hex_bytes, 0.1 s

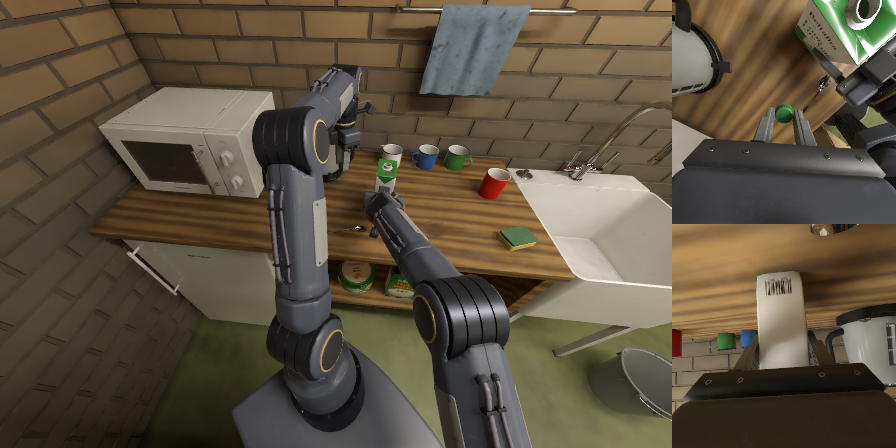R 154 530 594, 18 55 82, -98 0 21, 60. L 19 412 619, -1 100 0, 45 0 -90, 26. Camera 617, 0 75 67, 100 0 0

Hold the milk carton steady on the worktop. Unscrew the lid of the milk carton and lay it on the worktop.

80080180080080080083D7957C792B800800800FFF
